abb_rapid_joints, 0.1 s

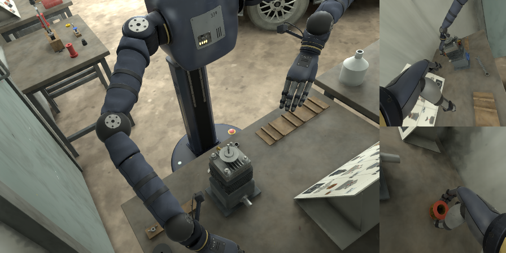R joints 73 45 -102 52 128 -36 -55, 656 -347 25, 0 0 -100, 77 64 0, 49, tips 15 13 125, 24 77 126, 6 77 125, -9 40 66, -22 40 59. L joints 85 57 -87 126 83 -43 9, 440 75 248, 3 -19 -98, -47 87 -18, 96, tips 15 14 122, 21 -109 123, 4 -109 124, -13 -109 121, -28 -107 100. Torso joints 693. Base. Camera 896 -456 894, -63 25 -74, 52 84 -16
T_ROB_R: MoveAbsJ [72.7,44.7,-101.7,52.5,127.9,-35.6,-54.7], vmax, fine, tool0;
T_ROB_R: g_MoveTo 49.1;
T_ROB_R: Set_thumb [15.3,12.7,124.5];
T_ROB_R: Set_index [23.6,77.2,125.5];
T_ROB_R: Set_middle [5.9,76.5,125.2];
T_ROB_R: Set_ring [-9.4,39.9,66.0];
T_ROB_R: Set_little [-21.6,39.5,59.2];
T_ROB_L: MoveAbsJ [84.8,56.9,-86.8,125.7,83.3,-43.3,9.4], vmax, fine, tool0;
T_ROB_L: g_MoveTo 96.0;
T_ROB_L: Set_thumb [15.3,14.4,121.7];
T_ROB_L: Set_index [21.3,-108.5,123.1];
T_ROB_L: Set_middle [3.7,-108.9,123.9];
T_ROB_L: Set_ring [-12.8,-109.4,120.8];
T_ROB_L: Set_little [-27.9,-106.8,100.0];
Set_torso [693.0];
Set_base [0.0,0.0,0.0];

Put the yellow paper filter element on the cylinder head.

T_ROB_R: g_MoveTo 43.2;
T_ROB_R: Set_thumb [15.3,14.2,124.5];
T_ROB_R: Set_index [23.6,75.2,125.5];
T_ROB_R: Set_middle [5.9,71.6,125.2];
T_ROB_R: Set_ring [-9.5,39.9,66.0];
T_ROB_R: Set_little [-21.4,39.4,58.6];
T_ROB_L: Set_thumb [15.4,14.5,121.7];
T_ROB_L: Set_index [21.4,-108.5,123.2];
T_ROB_L: Set_ring [-12.8,-109.6,120.7];
T_ROB_L: Set_little [-28.1,-107.2,99.4];
